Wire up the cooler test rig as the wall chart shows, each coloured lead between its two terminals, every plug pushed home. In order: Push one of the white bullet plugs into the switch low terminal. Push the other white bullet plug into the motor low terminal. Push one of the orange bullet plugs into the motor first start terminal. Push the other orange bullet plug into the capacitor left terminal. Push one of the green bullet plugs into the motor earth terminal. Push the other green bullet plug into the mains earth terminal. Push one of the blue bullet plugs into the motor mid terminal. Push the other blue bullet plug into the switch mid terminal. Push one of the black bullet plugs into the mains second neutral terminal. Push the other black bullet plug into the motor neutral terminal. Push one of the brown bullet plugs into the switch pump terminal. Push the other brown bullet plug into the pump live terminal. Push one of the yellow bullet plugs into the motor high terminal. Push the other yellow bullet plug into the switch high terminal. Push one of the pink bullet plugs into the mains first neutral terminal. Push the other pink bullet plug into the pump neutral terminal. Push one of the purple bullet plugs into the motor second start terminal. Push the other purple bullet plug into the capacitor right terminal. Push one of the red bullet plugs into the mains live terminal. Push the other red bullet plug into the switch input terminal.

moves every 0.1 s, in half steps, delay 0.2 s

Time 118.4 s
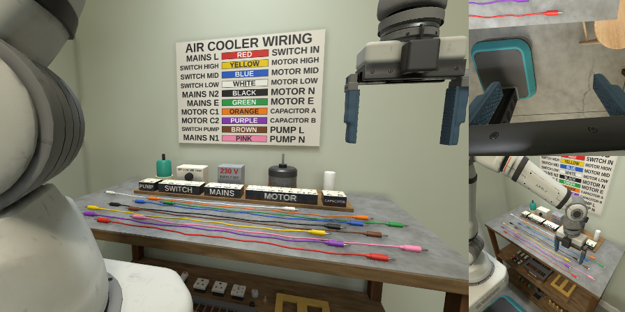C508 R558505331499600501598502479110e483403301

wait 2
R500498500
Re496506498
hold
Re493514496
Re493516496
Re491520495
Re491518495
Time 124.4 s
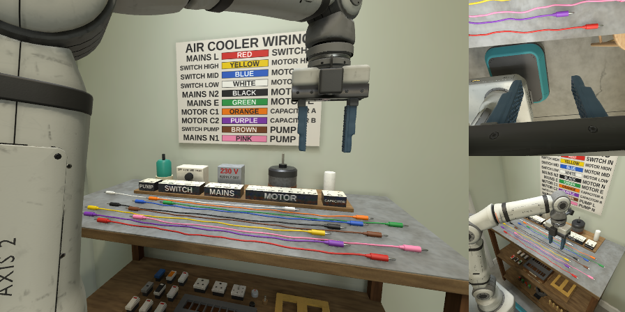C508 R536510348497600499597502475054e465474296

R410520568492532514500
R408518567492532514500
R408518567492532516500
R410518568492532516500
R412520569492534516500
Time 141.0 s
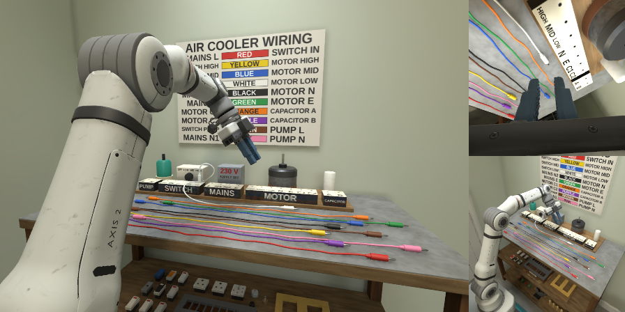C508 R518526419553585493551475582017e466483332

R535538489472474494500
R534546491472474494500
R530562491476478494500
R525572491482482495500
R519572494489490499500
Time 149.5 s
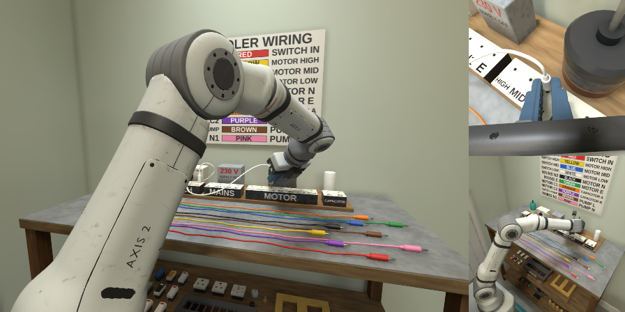C508 R531544432465564569589500545010e490486326

R501520503
R501516503
R501520503
R501524503
R501524503
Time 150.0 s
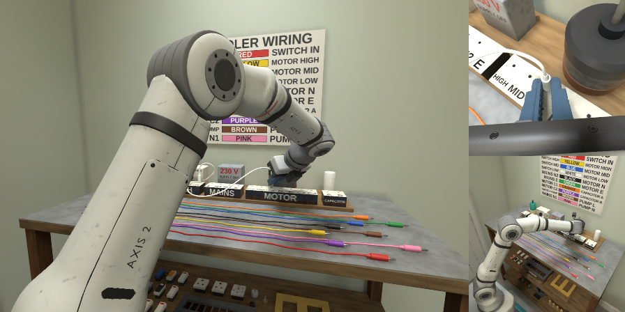C508 R531546432465564569589500545010e490486326

R500524504
R501502503500500500500
R501502503498500499500
hold
R501502503498500499500
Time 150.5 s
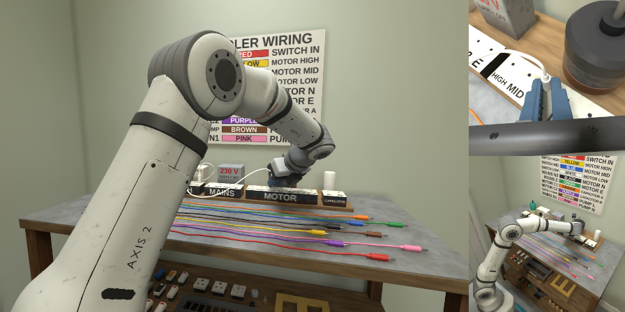C508 R531547432465562570589500545010e490486326

hold
hold
R501500503
R499498502
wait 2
R499498502500500500515
R499498502500500500507
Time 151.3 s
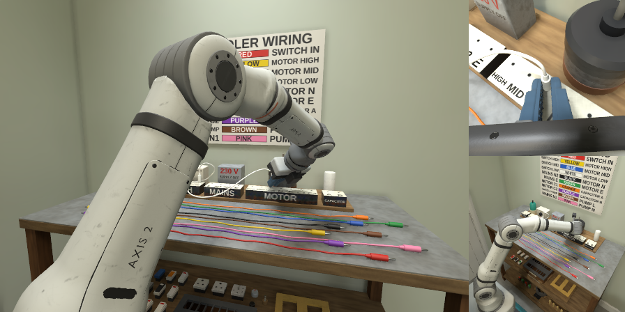C508 R531547432465564568589500546010e490486326

hold
hold
R504492493
R508478481
R515460467
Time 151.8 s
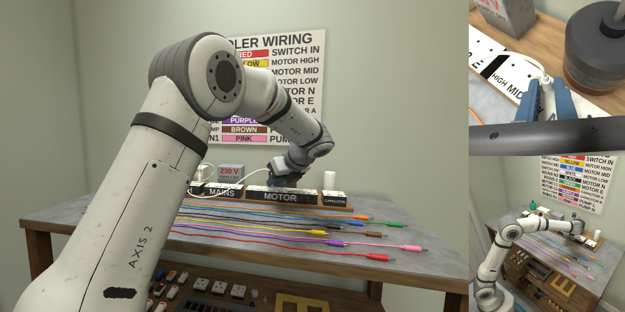C508 R531547432465564568589500546017e490486326

R521446457499502502500
R524434451494506503500
R523422453486514509500
R513424462481522515500
R502436471479526518500
